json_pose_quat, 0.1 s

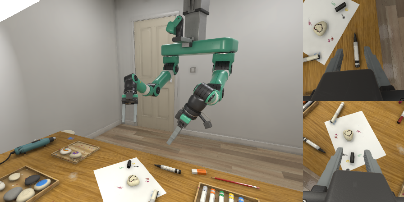R 610 -9 213, 49 47 -73, 69 -72 0, 42. L 547 194 156, 16 -48 -87, -96 -26 -3, 42. Base. Camera 1082 560 468, -73 -65 -22, -67 75 -1
{"right": {"position": [0.610, -0.009, 0.213], "rotation": [0.136, -0.863, -0.347, -0.340], "gripper": 0.042}, "left": {"position": [0.547, 0.194, 0.156], "rotation": [0.145, 0.766, -0.589, 0.214], "gripper": 0.042}, "base": [0.000, 0.000, 0.000]}

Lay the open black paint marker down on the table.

{"right": {"position": [0.610, -0.009, 0.225]}, "left": {"position": [0.547, 0.194, 0.168]}}
